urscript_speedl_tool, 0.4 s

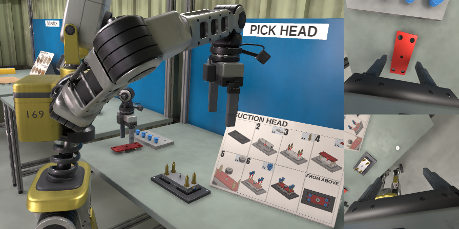R 119 186 684, 0 100 0, 19 0 -98, 110. L -195 503 1351, 0 100 0, 59 0 -81, 76. Base. Camera 563, 1 27 96, 100 -3 0

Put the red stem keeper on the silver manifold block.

speedl(in_tool([0.000, 0.000, 0.000, 0.00, 0.00, 0.00]), a=5) # right
rq_move(0) # right
speedl(in_tool([0.001, 0.001, 0.080, 0.00, 0.00, 0.00]), a=5) # left
rq_move(78) # left
set_base([0.000, 0.000, 0.000])
